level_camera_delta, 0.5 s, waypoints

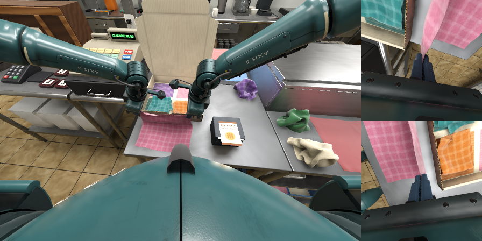R 33 378 325, -19 97 17, 10 -15 98, 2. L -189 391 352, -30 94 17, -10 15 -98, 2. Base. Head 0 52. Camera 495, 0 79 62, 100 0 0

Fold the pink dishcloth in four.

R500522467513500499499 L500518470514500499498 B499500500 E499500
